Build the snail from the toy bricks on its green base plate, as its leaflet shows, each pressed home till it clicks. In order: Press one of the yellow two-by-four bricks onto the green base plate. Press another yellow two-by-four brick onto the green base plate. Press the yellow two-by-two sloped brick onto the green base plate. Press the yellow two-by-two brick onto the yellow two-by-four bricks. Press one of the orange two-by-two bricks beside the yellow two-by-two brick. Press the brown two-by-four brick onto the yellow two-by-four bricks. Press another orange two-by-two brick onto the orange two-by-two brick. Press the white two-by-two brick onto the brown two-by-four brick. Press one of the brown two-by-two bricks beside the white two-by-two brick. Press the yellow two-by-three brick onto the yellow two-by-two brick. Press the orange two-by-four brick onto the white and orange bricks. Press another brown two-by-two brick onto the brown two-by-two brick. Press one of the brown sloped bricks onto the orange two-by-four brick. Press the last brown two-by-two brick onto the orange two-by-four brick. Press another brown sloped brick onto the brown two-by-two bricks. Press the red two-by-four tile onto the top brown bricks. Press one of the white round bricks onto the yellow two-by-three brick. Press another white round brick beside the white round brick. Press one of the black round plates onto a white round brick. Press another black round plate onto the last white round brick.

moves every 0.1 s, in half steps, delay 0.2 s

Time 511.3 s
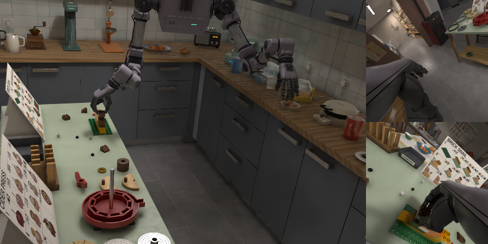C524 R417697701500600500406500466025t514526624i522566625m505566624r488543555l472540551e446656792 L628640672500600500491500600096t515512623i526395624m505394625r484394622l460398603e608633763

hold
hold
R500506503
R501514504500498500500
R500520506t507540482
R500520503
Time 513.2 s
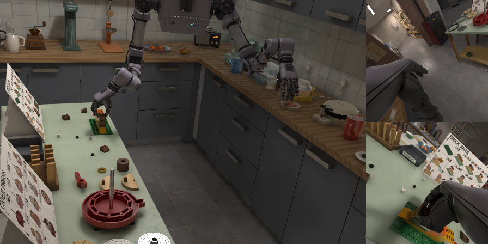C524 R418701703500600500406500465025t515526624i522566625m505566624r488543555l472540551e446657794 L628640672500600500491500600096t515512623i526395624m505394625r484394622l460398603e608633763

R500506500
hold
Rt505540482m500483493
hold
hold
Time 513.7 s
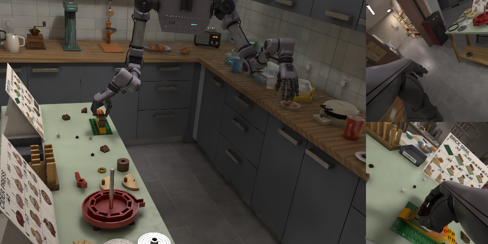C524 R418701702500600500406500465025t515526624i522566625m505566624r488543555l472540551e446657793 L628640672500600500491500600096t515512623i526395624m505394625r484394622l460398603e608633763

R501500501
R501496501
hold
R499498501
R499502501
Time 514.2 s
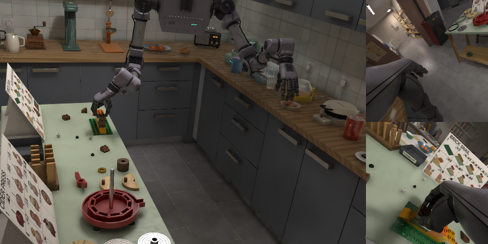C524 R418701702500600500406500465025t514526624i522566625m505566625r488543555l472540551e446657793 L628640672500600500491500600096t515512623i526395624m505394625r484394622l460398603e608633763

R500506500
hold
R501502501
R501502501
hold
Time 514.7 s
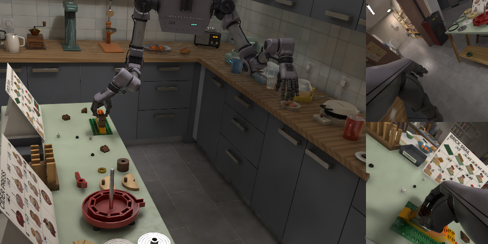C524 R418702702500600500406500465025t514526624i522566625m505566625r488543555l472540551e446657793 L628640672500600500491500600096t515512623i526395624m505394625r484394622l460398603e608633763

hold
R501510501
R500516503
R500520503
R500522503
R501520501
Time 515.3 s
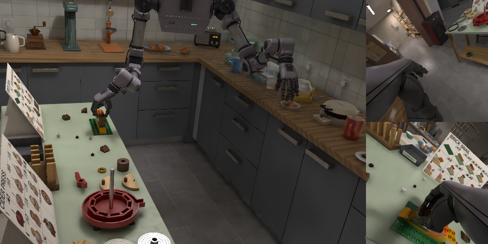C524 R418702702500600499406500465025t514526624i522566625m505566625r488543555l472540551e447657794 L628640671500600500491500600096t515512623i526395624m505394625r484394622l460398603e608633763

hold
hold
hold
R501510501
R500504503
R501502501m500482492
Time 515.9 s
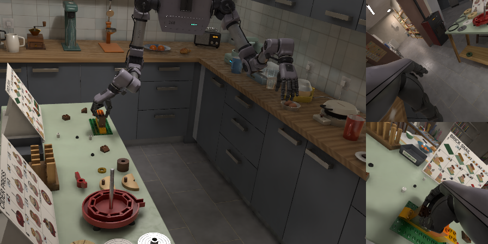C524 R418703702500600499406499465025t514525624i522565624m505565624r488543555l472540551e447657794 L628640672500600500491500600096t515512623i526395624m505394625r484394622l460398603e608633763

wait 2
R500502500t502521494i499490497m500491497
R500500500t500501500i500499500m500499500
Rt500499500i500501500m500501500
hold
Rt500500499i500501500m500501500
Ri500501500m500501500
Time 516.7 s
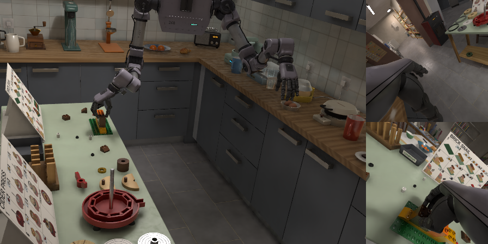C524 R418702702500600500406500465028t514523624i522566625m505566625r488543555l472540551e446657794 L628640672500600500491500600096t515512623i526395624m505394625r484394622l460398603e608633763

Rt500496500i500505500m500505500r500500501
Rt501493500i501510500m500510500r500498505l500499504
Rt501491500i501511500m500511500r500497506
Rt501495500i501507500m500507500r500497507l500499504
Rr500499506l500499504
R500484500500494500500t500501501m500500501l500499504
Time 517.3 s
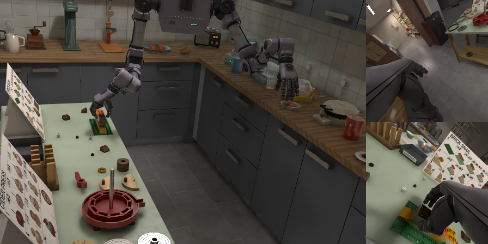C524 R418703703500600500406500465044t515516624i523576625m505576625r488541560l473539554e446657794 L628640672500600500491500600096t515512623i526395624m505394625r484394622l460398603e608633763

R500464503500488500500l500499504
R494456503500478500500r500500501
R487462504500468500500
R476472505500462500500
R468484508500460500500
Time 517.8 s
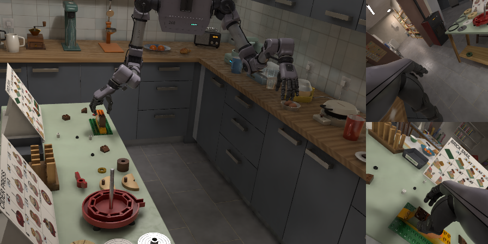C524 R417697703500600500410500457048t515515625i523579625m505578626r489540565l473538559e444656796 L628640672500600500491500600096t515512623i526395624m505394625r484394622l460398603e608633763

R463494509500462500500
R461498509500462500500
R472498506500474500500
R487498502500488500500
R500500500
